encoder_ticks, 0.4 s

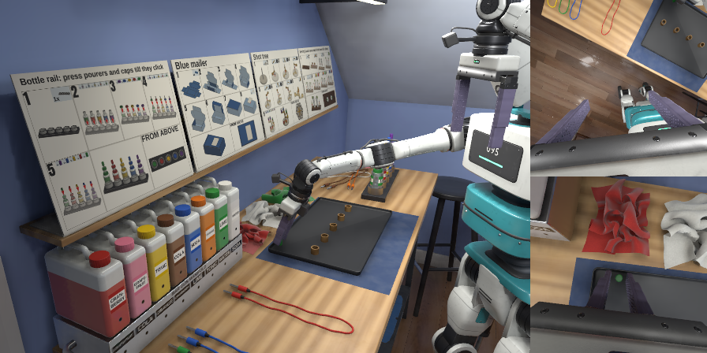R joints 76 8 -69 39 49 -82 65, 695 -190 910, 28 -20 -94, -58 -81 0, 32. L joints 148 34 -98 88 -41 115 -118, 331 173 1337, 0 0 -100, 0 -100 0, 128. Torso joints 405. Base. Camera 886 967 1548, -11 -93 -34, -99 12 0
2910,2138,1257,2491,2603,1117,2791,32,3730,2440,937,3049,1584,3360,705,128,405,0,0,2048

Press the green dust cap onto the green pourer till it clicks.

2903,2138,1257,2492,2599,1123,2793,7,3730,2440,937,3049,1584,3360,705,128,405,0,0,2048
